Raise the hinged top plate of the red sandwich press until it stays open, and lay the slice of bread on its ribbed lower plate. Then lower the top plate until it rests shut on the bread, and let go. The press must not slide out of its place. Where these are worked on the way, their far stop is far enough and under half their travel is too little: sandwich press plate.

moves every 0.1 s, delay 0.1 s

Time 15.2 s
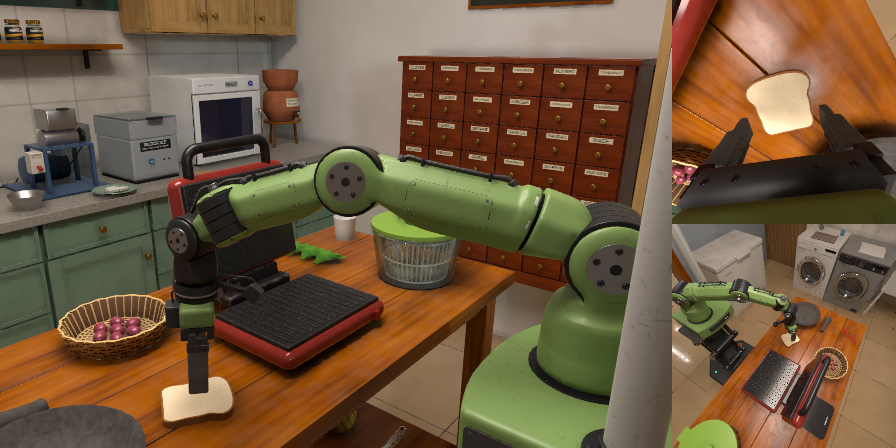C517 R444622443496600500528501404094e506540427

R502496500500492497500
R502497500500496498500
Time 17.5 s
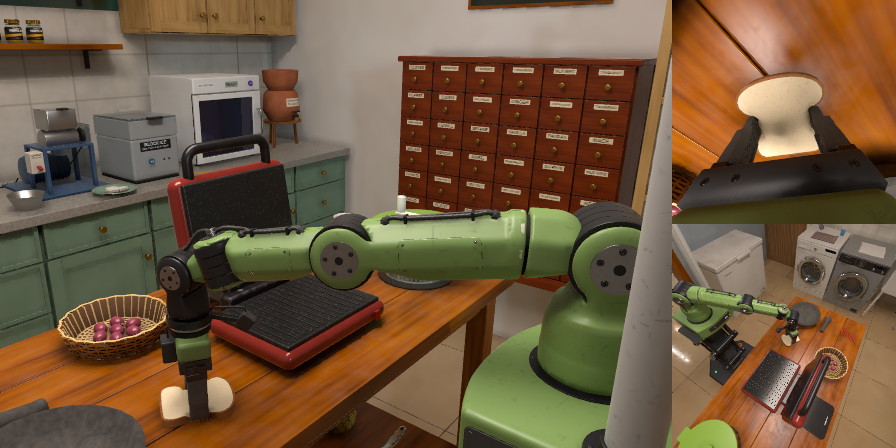C517 R443637443500600500534500406071e504563425

R502502500500500500490
hold
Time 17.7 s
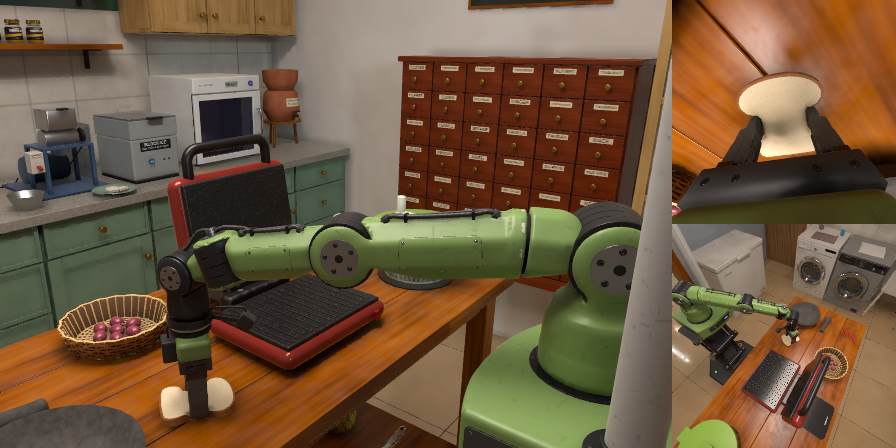C517 R443637443500600500534500406063e504563425

R503502500500500499495
hold
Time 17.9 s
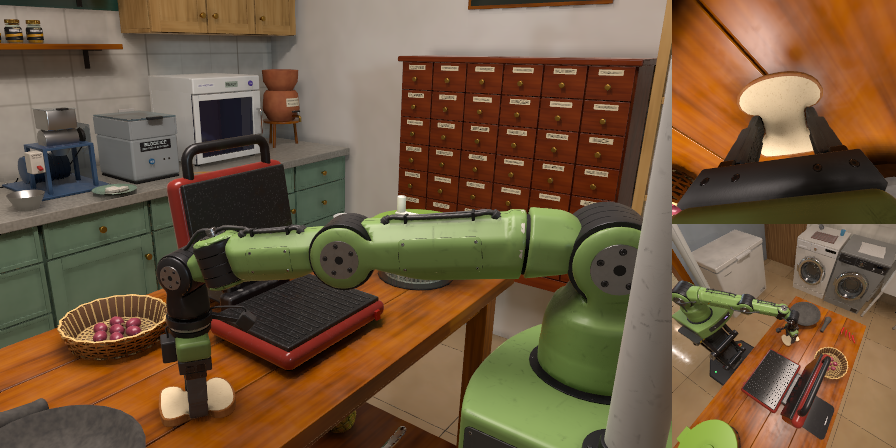C517 R443637443500600500534500406060e504564425

hold
hold
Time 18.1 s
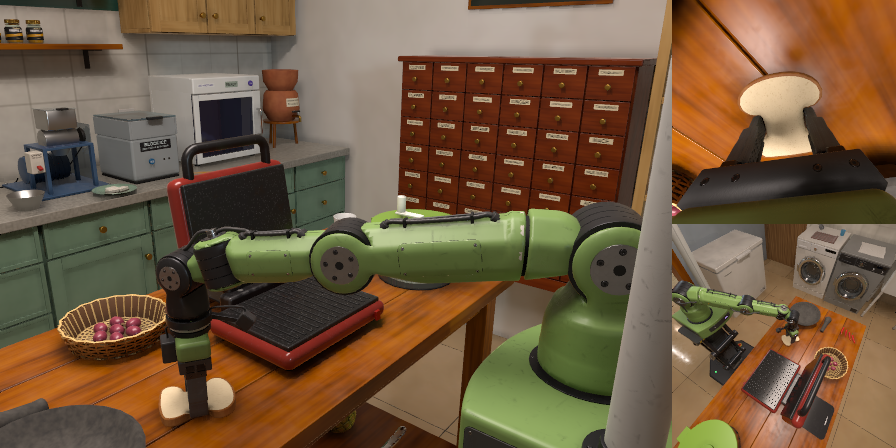C517 R443637443500600500534500406056e504565425

hold
R503488500
R503473500500500500504
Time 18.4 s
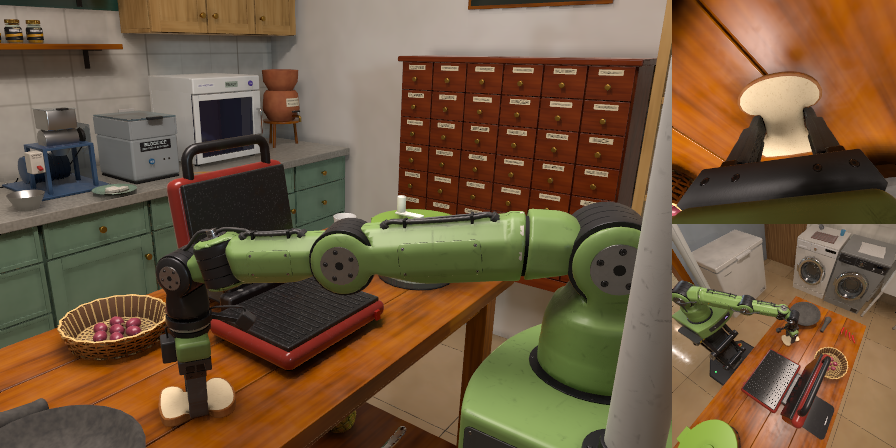C517 R443637443500600500534500406056e504565425

R504457504500499501500
R507449508500497500500
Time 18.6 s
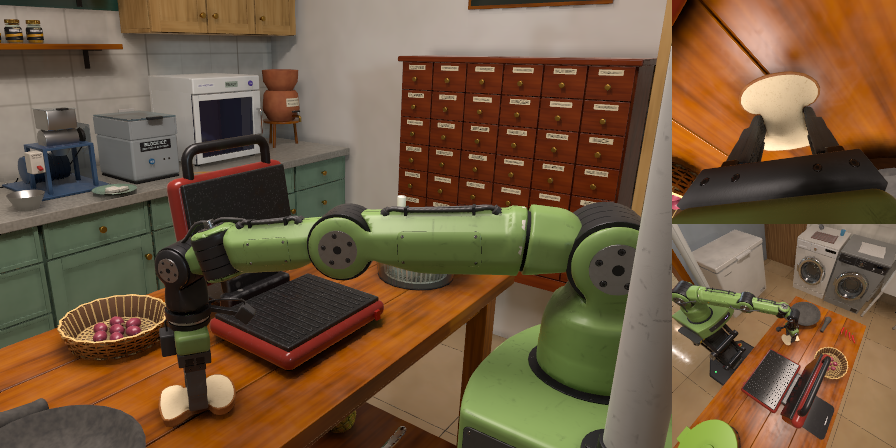C517 R443632443500600500534500406055e504558425

R510455510500496500500
R510469510500495500495
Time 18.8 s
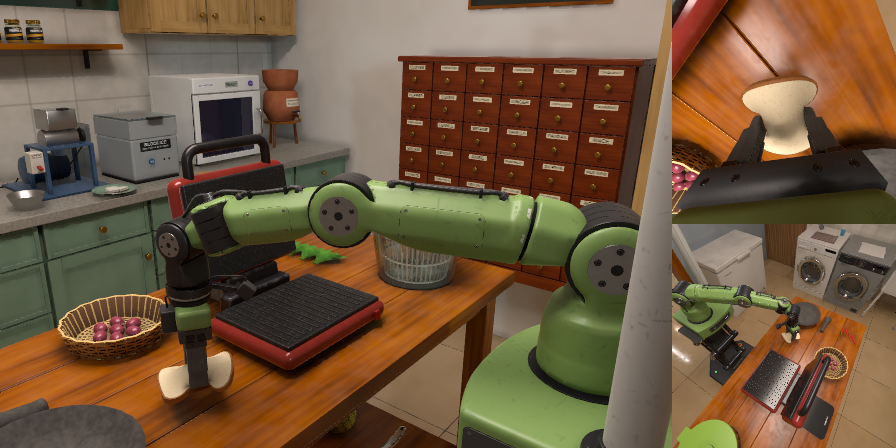C517 R444622445500600500536500407060e505547427

R507484507
R503494503500499500494
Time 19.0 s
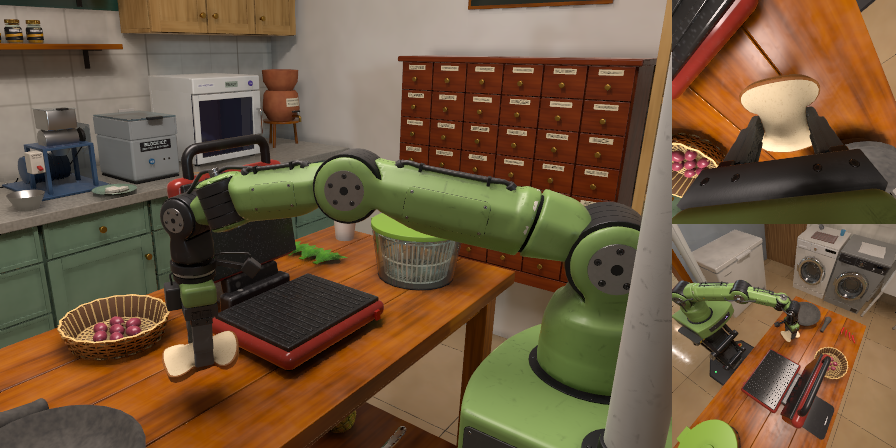C517 R445615447500600500539500408061e506540428

hold
hold
